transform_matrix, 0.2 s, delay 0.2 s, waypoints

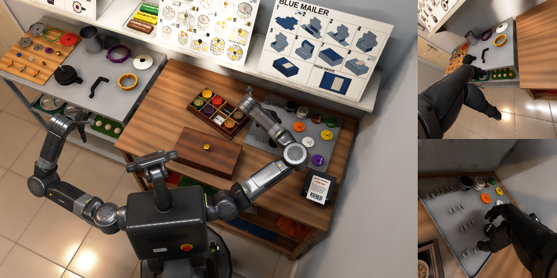R 486 -474 84, 0 1 -100, -6 -100 -1, 60, tips 15 9 125, 24 84 125, 6 85 125, -10 40 66, -21 39 60. L 479 327 229, 0 0 -100, -100 0 0, 96, tips 15 12 123, 21 -106 124, 4 -106 125, -13 -107 122, -28 -104 102. Base. Camera -338 -150 1471, 49 -3 -87, -11 -99 -3
right matrix: 0.998 -0.061 0.004 0.486 -0.061 -0.998 0.009 -0.474 0.003 -0.009 -1.000 0.084; gripper: 0.060; thumb: 0.015 0.009 0.125; index: 0.024 0.084 0.125; middle: 0.006 0.085 0.125; ring: -0.010 0.040 0.066; little: -0.021 0.039 0.060
left matrix: 0.000 -1.000 -0.002 0.479 -1.000 0.000 -0.002 0.327 0.002 0.002 -1.000 0.229; gripper: 0.096; thumb: 0.015 0.012 0.123; index: 0.021 -0.106 0.124; middle: 0.004 -0.106 0.125; ring: -0.013 -0.107 0.122; little: -0.028 -0.104 0.102
base: 0.000 0.000 0.000

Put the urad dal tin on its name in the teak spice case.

right matrix: 1.000 -0.029 -0.007 0.479 -0.029 -1.000 -0.003 -0.528 -0.007 0.003 -1.000 0.086; thumb: 0.015 0.010 0.125; ring: -0.010 0.040 0.065
left matrix: 0.000 -1.000 -0.001 0.479 -1.000 0.000 -0.001 0.328 0.001 0.001 -1.000 0.229
